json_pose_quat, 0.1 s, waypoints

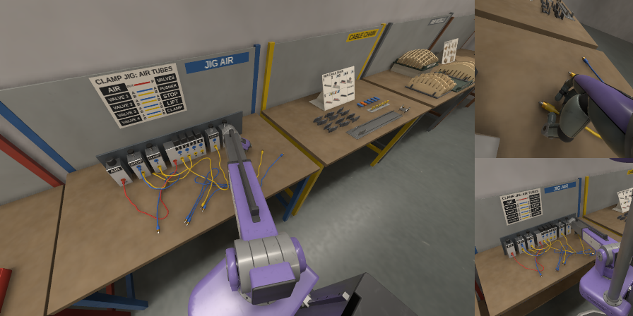R 638 -475 14, 27 -8 -96, -64 -76 -12, 12, tips 17 26 104, 17 69 105, 7 36 87, -9 31 78, -18 32 71. Base. Camera 17 117 838, 51 -45 -73, -66 -75 0
{"arm": {"position": [0.638, -0.475, 0.014], "rotation": [0.009, -0.926, 0.349, -0.144], "gripper": 0.012, "thumb": [0.017, 0.026, 0.104], "index": [0.017, 0.069, 0.105], "middle": [0.007, 0.036, 0.087], "ring": [-0.009, 0.031, 0.078], "little": [-0.018, 0.032, 0.071]}, "base": [0.000, 0.000, 0.000]}

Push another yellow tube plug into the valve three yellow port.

{"arm": {"position": [0.642, -0.479, -0.006], "rotation": [0.013, -0.928, 0.345, -0.142], "ring": [-0.009, 0.031, 0.077], "little": [-0.018, 0.033, 0.071]}}
